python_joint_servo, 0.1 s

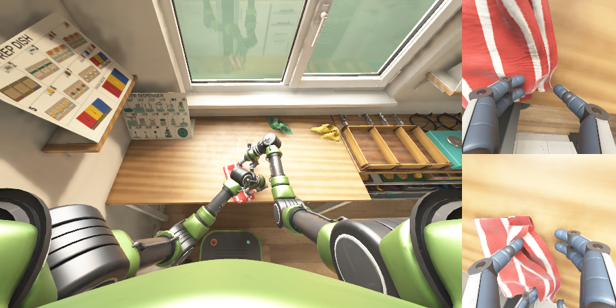R joints -2 15 77 -128 101 -96, 531 -95 810, -5 20 -98, 25 -95 -21, 49, tips 0 -34 146, 12 33 147, -12 33 147. L joints -43 1 97 -150 63 -44, 382 -136 810, 1 -9 -100, 15 -99 9, 46, tips 0 32 145, 12 -31 146, -12 -31 147. Torso joints 648. Base. Head 0 58. Camera 102 -1 1640, 53 0 -85, 0 -100 0
right.servo_j([-0.030, 0.266, 1.345, -2.241, 1.771, -1.680])
right.gripper.move(0.049)
right.move_thumb(0.000, -0.034, 0.146)
right.move_index(0.012, 0.033, 0.147)
right.move_middle(-0.012, 0.033, 0.147)
left.servo_j([-0.749, 0.025, 1.684, -2.624, 1.101, -0.766])
left.gripper.move(0.046)
left.move_thumb(0.000, 0.032, 0.145)
left.move_index(0.012, -0.031, 0.146)
left.move_middle(-0.012, -0.031, 0.147)
torso.move(0.648)
base.move(0.000, 0.000, 0.000)
head.move(-0.001, 1.013)

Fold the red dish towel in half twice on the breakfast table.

right.servo_j([-0.002, 0.270, 1.323, -2.190, 1.777, -1.692])
right.gripper.move(0.050)
left.servo_j([-0.753, 0.062, 1.644, -2.653, 1.149, -0.771])
left.move_index(0.012, -0.030, 0.146)
left.move_middle(-0.012, -0.031, 0.146)
